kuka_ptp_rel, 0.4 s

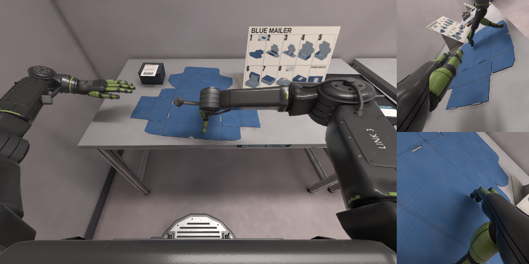R joints 89 20 -103 96 -130 74 -90, 538 -28 833, -1 0 -100, 100 -7 -1, 96, tips 15 -36 107, 21 129 107, 4 131 108, -13 131 105, -30 124 85. L joints 70 49 -58 41 129 -87 -88, 569 350 895, 10 -38 -92, -23 89 -39, 29, tips 55 -104 74, 26 -143 97, 5 -153 102, -18 -145 97, -40 -123 85. Torso joints 347. Base. Head 0 52. Camera 98 2 1309, 61 0 -79, 0 -100 0

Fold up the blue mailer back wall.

R: PTP_REL {A1 -0.31, A2 -3.52, A3 0.62, A4 -7.16, A5 1.28, A6 -1.97, A7 -2.92}
L: GRIP(29.5)
